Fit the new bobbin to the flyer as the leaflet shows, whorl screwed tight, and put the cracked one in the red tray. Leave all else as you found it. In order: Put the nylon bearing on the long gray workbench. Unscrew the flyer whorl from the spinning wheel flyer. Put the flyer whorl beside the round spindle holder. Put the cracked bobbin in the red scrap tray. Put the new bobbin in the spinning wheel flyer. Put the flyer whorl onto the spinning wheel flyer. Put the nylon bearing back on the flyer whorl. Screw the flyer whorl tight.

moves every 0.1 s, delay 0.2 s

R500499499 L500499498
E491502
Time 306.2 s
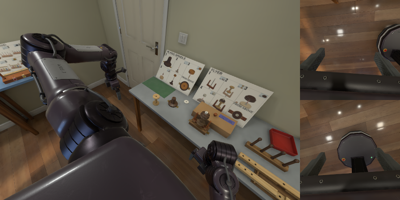C547 R563655283500600500554500416110e545627199 L447639397500600500554500416110e428539331 E557546

E468507
E435514
E402520
E379525
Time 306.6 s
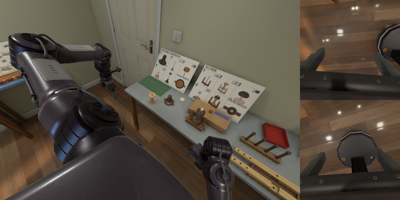C548 R559654288500600500561500420110e547626202 L435639392500600500561500420110e421538325 E552547

R500500498 E368528
E372527
E391523
E422517
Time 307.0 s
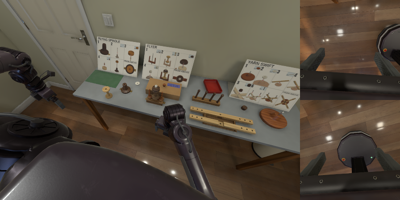C554 R522652309500600500592500461110e554624228 L363637337500600500592500461110e384536272 E523553

hold
hold
hold
hold
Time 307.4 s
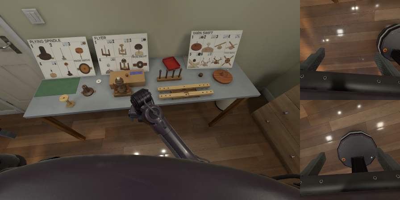C558 R496651311500600500600500493110e552623245 L336635286500600500600500493110e377535231 E504557

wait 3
L502499500
L509503505500504500500
L524509515499512499500
L542516527499521498500e496516513
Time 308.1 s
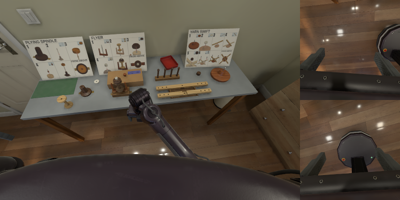C558 R495651311500600500600500494110e552623246 L335636285500600500600500494110e377535230 E503557

L559519538500530498500
L575517546501538498500
L588512549502545500500
L597503550505551502500
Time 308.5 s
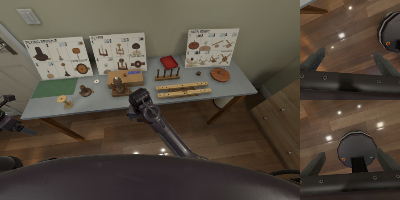C558 R495651311500600500600500494110e552623246 L357643299503600499590497457110e376540235 E503557

L601493548508555504500
L600483543511555506500e505526538
L597474536514554508500
L588468529516550509500
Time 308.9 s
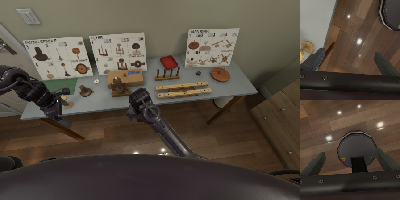C558 R495651311500600500600500494110e552623245 L399643320500600507532506405110e375551247 E503557

L577467520516544509500
L563468513516537508500e510506526
L549473507513529507500
L533480503509519505500
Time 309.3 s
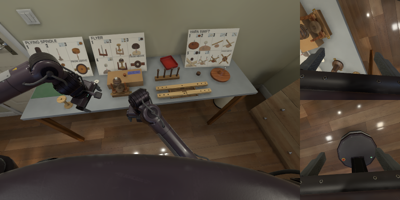C558 R494651311500600500600500494110e552623245 L436630332499595531459528413110e379560263 E503557

L517489500505509502500
L506496499502503500500
hold
L501500499
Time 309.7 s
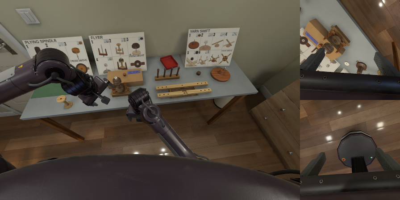C558 R494650311500600500600500494110e551623246 L448622333502591542437534430110e382560270 E503557

hold
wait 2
L502498498
hold
hold
